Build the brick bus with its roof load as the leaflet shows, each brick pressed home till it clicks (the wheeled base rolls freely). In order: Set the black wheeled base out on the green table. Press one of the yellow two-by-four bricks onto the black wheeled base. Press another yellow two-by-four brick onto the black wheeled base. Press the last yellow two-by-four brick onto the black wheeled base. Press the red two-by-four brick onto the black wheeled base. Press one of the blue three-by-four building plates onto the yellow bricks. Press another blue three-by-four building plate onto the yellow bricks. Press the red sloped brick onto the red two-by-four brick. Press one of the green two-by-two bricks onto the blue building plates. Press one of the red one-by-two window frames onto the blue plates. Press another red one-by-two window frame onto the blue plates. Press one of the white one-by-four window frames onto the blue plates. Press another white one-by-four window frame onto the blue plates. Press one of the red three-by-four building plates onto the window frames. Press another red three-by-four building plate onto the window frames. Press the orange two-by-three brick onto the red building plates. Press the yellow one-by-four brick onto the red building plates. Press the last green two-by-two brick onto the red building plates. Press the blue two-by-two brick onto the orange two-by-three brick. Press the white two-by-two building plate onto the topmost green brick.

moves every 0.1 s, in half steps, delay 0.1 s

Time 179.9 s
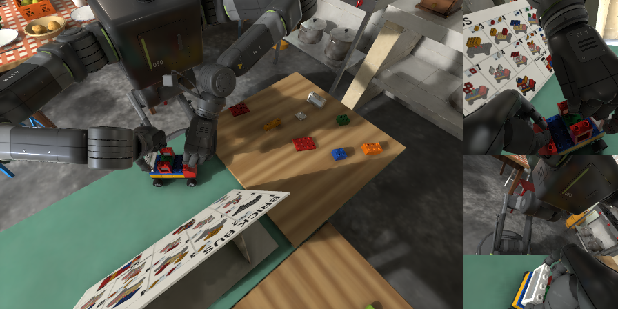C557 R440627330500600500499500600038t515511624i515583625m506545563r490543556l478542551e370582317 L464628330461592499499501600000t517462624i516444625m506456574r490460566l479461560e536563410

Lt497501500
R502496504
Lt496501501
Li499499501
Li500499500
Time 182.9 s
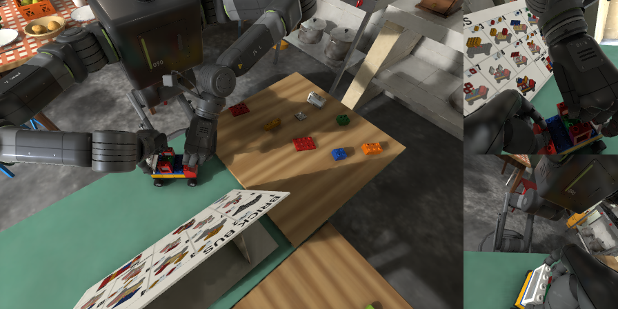C557 R440629330500600500498500600038t515510624i515582625m506545563r490543556l478542551e370584317 L464628330461592499499501600000t515463624i516444625m506456574r490460566l479461560e536563410

Rt501523497i502477497 L502502504t498507501i499495500
R500498502t501508500i501492500 L508492508t498514501i499490500
Rt500499500i500501500 L519480515t498522500i499485500
R500498502t500499500i500501500 L539474528500496498500t500520499i499482500
Rt500498500i500501500 L560478545500492494500t501516499i499482500e533478556
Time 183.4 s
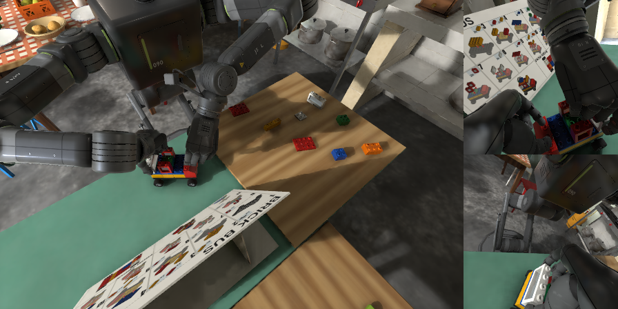C557 R440629330500600500498500600040t515509624i515584625m506545563r490543556l478542551e370584317 L466626331461592499499500600014t513475625i516435625m506456574r490460566l479461560e537563412

Rt500498500i500501500 L583484560500488492500t502514500i500482500e542476576
R500494502t500494500i500504500m500500502r500499502l500499501 L599486569501484490500t501515501i500482500e547480593
R500476502t500492500i501509500m500499505r501497503 L606492576503482490500t501513501i500486500e543486598
R500456502t500494500i501507500m500500506r500498506l501498505 L606496576503480488500
R500446502500502500500i500503500m500500506r500499504l501499503e502476502 L606498576503478486500t500503500
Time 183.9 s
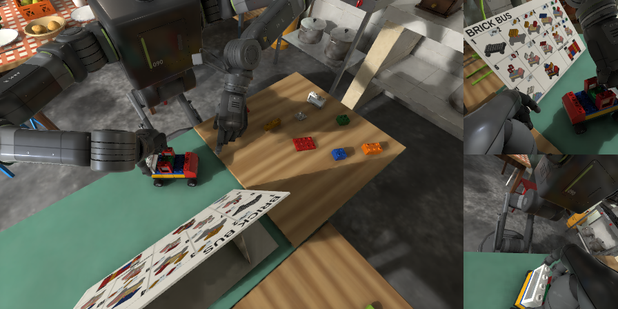C557 R440626330500600500499500600051t515502624i515592625m506544566r490540558l478541552e370582317 L491622347468595495486500599055t515501625i515405625m506456574r490460566l479461560e550557438

R494450500500504500500m500500506r500500503l501499506e494480504 L608500578505476484500
R477460487500516500500i500499500m500499505r500500502e476484509 L608500578505474484500
R457470474500530500500r500500502l500499504 L608502576505474484500
R436480459500550500500r500500502l500500502 L608506576507474484500e511520597
R422488452500566500500r500500502 L608506576509474484500e505522592
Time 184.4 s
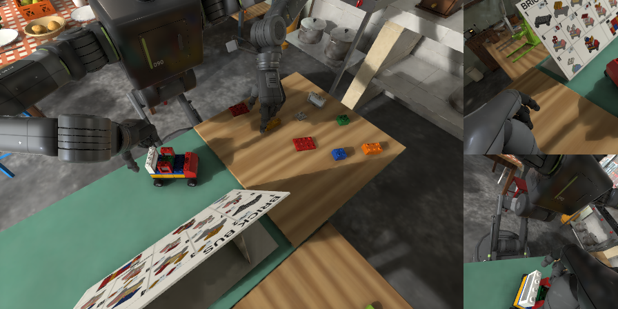C557 R434616326500600500514500599052t515501624i515592625m506543574r490540563l478539559e359579321 L519623366482598492464501593057t515502625i515404625m506456574r490460566l479461560e556561465

R417498448500578500500r500500502 L608506576509474486500e503534590
R417502448500580500500r500500502 L608508574509476486500e504552584
R421508450500576500500 L610512574509476486500e498552578
R424512452500570500500 L610514574509478488500
R434514457498558500500t500501500 L605514570507480490500
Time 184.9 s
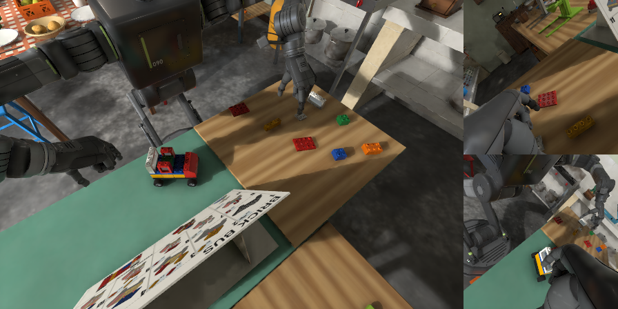C557 R413617312500600500573500568052t515501624i515592625m506543574r490540566l478539559e334585336 L548626385495600496444500583057t515502625i515404625m506456574r490460566l479461560e555572487

R444516463498544502500 L595514565506484492500
R457516472500526502500 L583516556506488494500
R471514480500512500500 L570516546504492496500
R486510491 L550514533
R496504498 L535510522
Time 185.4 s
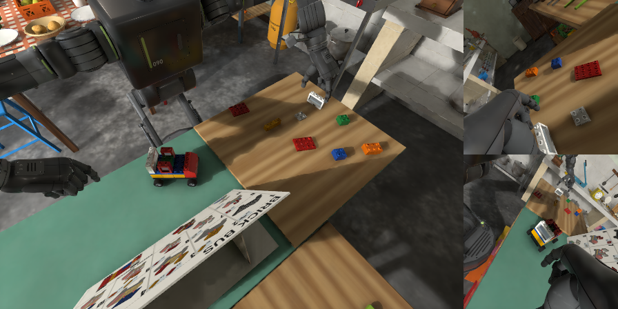C557 R402621305500600500589500545051t515501624i515592625m506543574r490540566l478539559e328588342 L568629399500600500436500577057t515502625i515404625m506456574r490460566l479461560e553581497

L517506513
L506502504
hold
R500498500
hold
hold
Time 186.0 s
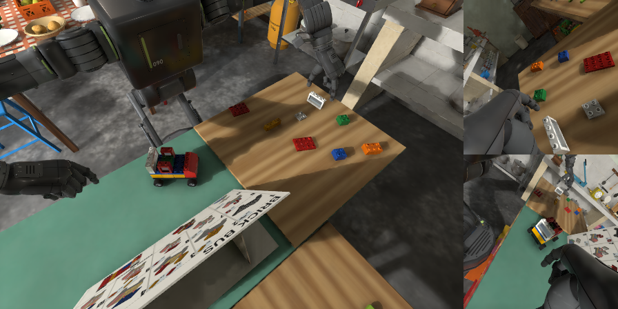C557 R401621304500600500589500545051t515501624i515592625m506543574r490540566l478539559e328588342 L573631402500600500435500576057t515502625i515404625m506456574r490460566l479461560e552583500

L498510502
L498522502
L498534502
L498536500
L500534500
L500526500
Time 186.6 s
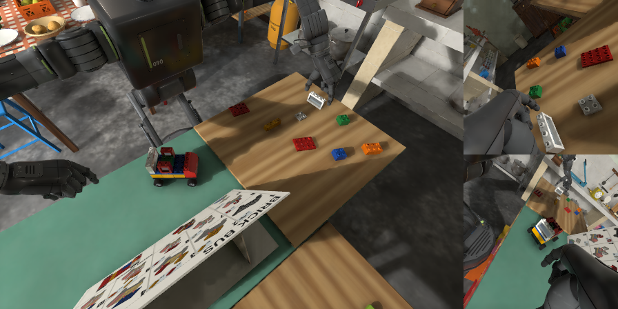C557 R401621304500600500589500545051t515501624i515592625m506543574r490540566l478539559e328588342 L572638402500600500435500576057t515502625i515404625m506456574r490460566l479461560e552584500

hold
hold
hold
L500500500t500496500i500506500
L500502500t500490500i500511500
Lt500490500i500512500
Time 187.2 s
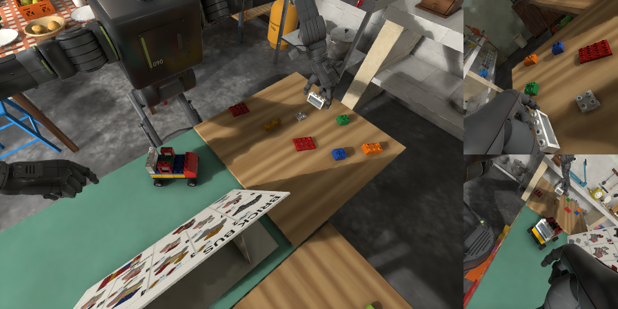C557 R401621304500600500589500545051t515501624i515592625m506543574r490540566l478539559e328588342 L572641402500600500435500576053t515500625i515407625m506456574r490460566l479461560e552584500

Lt500490500i500512500
Lt500491500i500505500
Lt500501500i500501500
Lt501491499i501511499m501500498r500500498l500500499
L502496500t501480498i502523497m501500497r500500497l500500497
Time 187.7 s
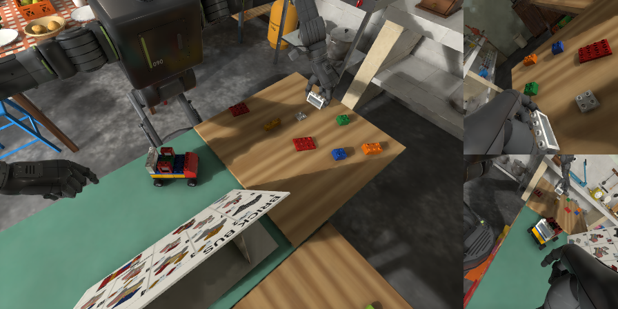C557 R401621304500600500589500545051t515501624i515592625m506543574r490540566l478539559e328588342 L572641402500600500435500576041t515492625i515416625m506456574r490460566l479461560e552584500

L502494500t502471496i503529495
L498484500m500500497r500500497l501500497
L496470500t502469495i503529494m500500497r500500497l501499497
L484462491500502500500m500500497
L465460478500504500500m500500497r500500497l500500498
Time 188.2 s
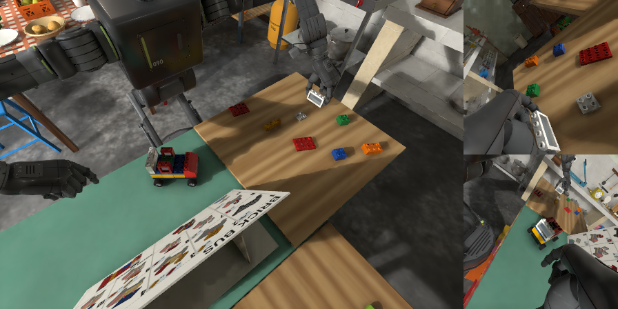C557 R401621304500600500589500545051t515501624i515592625m506543574r490540566l478539559e328588342 L572638402500600500435500576039t515492624i515419625m506456570r490460562l479461556e552584500

L442460463500506500500m500500497r500500497l500500498
L424462452500510500500
L413466443500514500500m500500497r500499498l500499498
L405470439500516502500
L401474439500518502500
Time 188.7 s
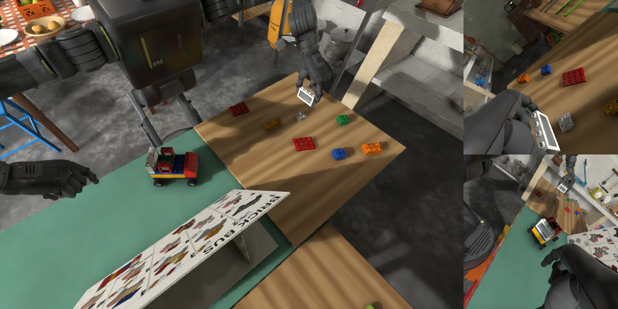C557 R401621304500600500589500545051t515501624i515592625m506543574r490540566l478539559e328588342 L554628390501600500442500582038t515491625i515419625m507456565r490460558l479460553e556575487

L403476439500518500500m500499498r499499499l500499499
L403478439500520500500
L401482439500520502500e499456406
L401484437500522502500r500499499e491454401
L403484437498522500500e485456403
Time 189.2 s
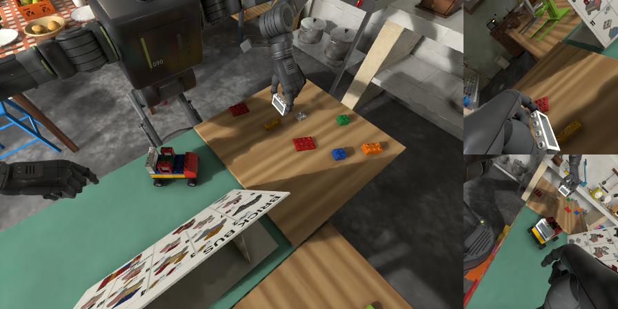C557 R401621304500600500589500545051t515501624i515592625m506543574r490540566l478539559e328589342 L528622374500600500457500590039t515491625i515419625m507455563r490459557l478459551e557564463

L401484439498522500500
L401486439500520500500
L403488439500520502500
L403490439498520502500e461476406
L403492439498522502500
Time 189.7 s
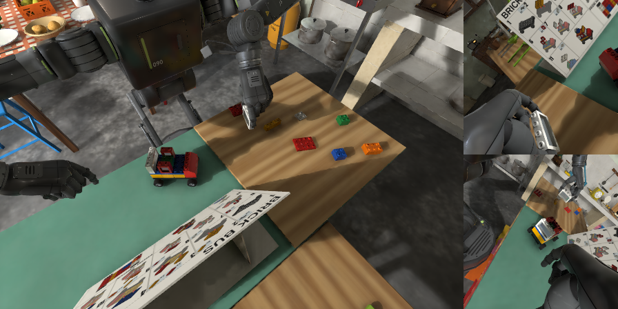C557 R401621304500600500589500545051t515501624i515592625m506543574r490540566l478539559e328589342 L503619358500600501475499597039t515491625i515419625m507455563r490458556l478459551e549556436

L401494441498520500500
L401498441500518500500e445492409
L401500439500518500500e437498409
L405504441498516502500e434502416
L409508445498514502500
